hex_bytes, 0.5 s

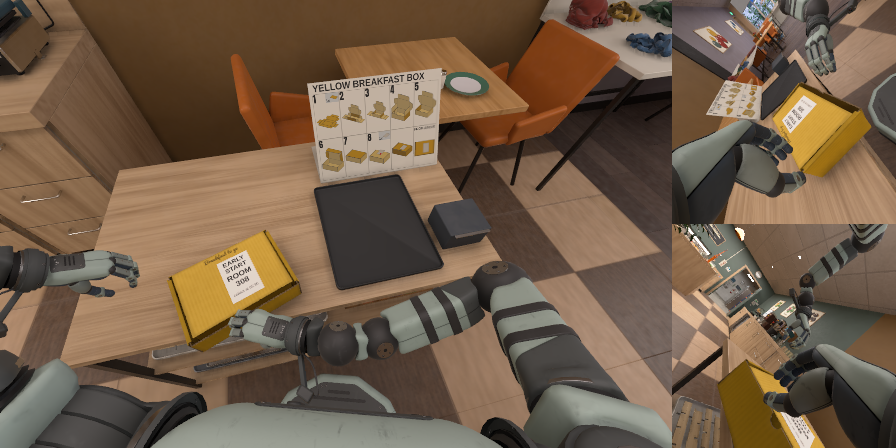R -181 571 133, -64 76 14, -74 -65 18, 18, tips 13 24 105, 18 54 105, 4 55 105, -10 54 102. L -408 499 201, 3 100 2, -84 3 -54, 27, tips 12 -19 105, 18 -58 105, 4 -59 105, -11 -59 102. Base. Head 4 55. Camera 1429, 0 82 57, 100 0 0

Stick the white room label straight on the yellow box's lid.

927726C0782480C7B2C6B800800800800800800800800800800800800800800800800800800A93800800800800800800800800800800800800800800800800800
